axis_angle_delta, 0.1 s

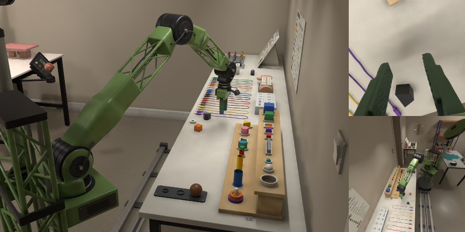R 1004 138 75, 0 0 -100, -90 -44 0, 43. Base. Camera -374 -1151 826, 58 72 -38, 78 -63 0

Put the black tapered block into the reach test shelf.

position: -0.9 5.1 -0.5; rotation: 0.00 0.00 1.00 7.6
